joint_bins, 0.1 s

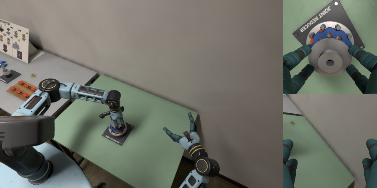R joints 11 27 25 115 87 -78 24, 518 -277 314, 66 72 -20, 72 -55 42, 112, tips 19 -66 131, 19 66 131, -19 66 131, -19 -66 131. L joints 86 26 -96 92 -94 82 123, 477 66 109, 0 0 -100, 54 84 0, 56, tips 19 36 131, 19 -36 131, -19 -35 131, -19 36 131. Torso joints 729. Base. Camera 54 -321 997, 59 32 -75, 50 -86 3

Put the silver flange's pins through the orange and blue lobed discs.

128 128 128 128 128 128 128 255 128 128 128 128 128 128 128 128 128 128 128 128 127 128 127 127 127 127 128 96 128 128 128 128 128 128 128 128 128 128 128 128 128 128 128 128
